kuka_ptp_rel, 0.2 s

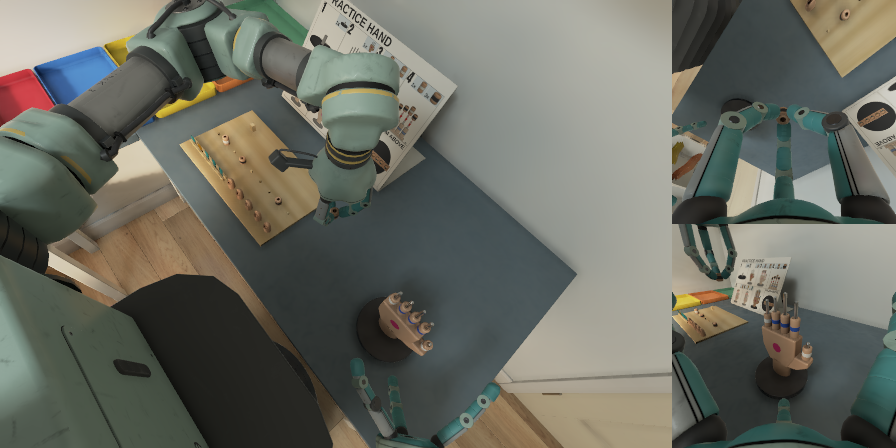R joints -26 42 -10 141 48 -12 109, 357 -146 164, 76 64 0, 56 -66 -50, 142, tips 0 -109 127, 96 55 129, -96 55 129. L joints 86 32 -73 118 -135 132 114, 417 121 222, 0 1 -100, 24 97 1, 11, tips 0 13 147, 12 -7 146, -13 -7 147. Torso joints 359. Base. Camera 199 -54 690, 38 29 -88, 75 -65 11

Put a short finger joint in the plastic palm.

L: PTP_REL {A1 0.92, A2 -6.71, A3 -0.32, A4 -3.40, A5 -0.51, A6 0.60, A7 3.00}
L: GRIP(0.0)
